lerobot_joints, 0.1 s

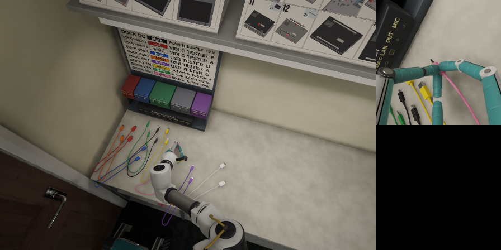R joints 78 39 -122 104 8 -54 -73, 684 -126 41, 73 5 -68, -68 -4 -73, 1, tips 0 -3 198, 8 2 200, -9 3 199. Torso joints 464. Base. Camera 300 -313 1097, 44 15 -88, 34 -94 1
{"j1.pos": 77.9, "j2.pos": 39.5, "j3.pos": -122.3, "j4.pos": 104.1, "j5.pos": 8.4, "j6.pos": -54.1, "j7.pos": -72.6, "grip.pos": 1, "thumb_x.pos": 0.0, "thumb_y.pos": -2.9, "thumb_z.pos": 198.0, "index_x.pos": 8.0, "index_y.pos": 2.4, "index_z.pos": 199.6, "middle_x.pos": -8.8, "middle_y.pos": 3.2, "middle_z.pos": 199.4, "t1.pos": 464.3, "forward.pos": 0.0, "left.pos": 0.0, "turn_left.pos": 0.0}

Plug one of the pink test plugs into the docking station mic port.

{"j1.pos": 78.7, "j2.pos": 40.4, "j3.pos": -122.5, "j4.pos": 98.8, "j5.pos": 6.4, "j6.pos": -45.3, "j7.pos": -74.9, "grip.pos": 0, "thumb_x.pos": 0.0, "thumb_y.pos": 2.7, "thumb_z.pos": 196.1, "index_x.pos": -8.7, "index_y.pos": -2.7, "index_z.pos": 193.4, "middle_x.pos": 7.4, "middle_y.pos": -2.9, "middle_z.pos": 193.3, "t1.pos": 464.3, "forward.pos": 0.0, "left.pos": 0.0, "turn_left.pos": 0.0}
